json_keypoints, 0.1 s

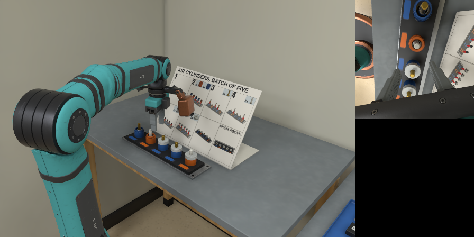R 370 349 111, 0 1 -100, 71 71 0, 56. Base. Camera 10 -686 664, 35 83 -43, 92 -39 1
{"arm": {"points": [370.3, 348.1, 231.3, 343.0, 322.0, 111.3, 396.8, 375.7, 111.4]}, "base": [0.0, 0.0, 0.000]}

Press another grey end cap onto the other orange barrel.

{"arm": {"points": [370.3, 348.9, 231.0, 343.2, 322.7, 110.9, 397.0, 376.3, 111.1]}, "base": [-14.5, 35.2, 0.000]}
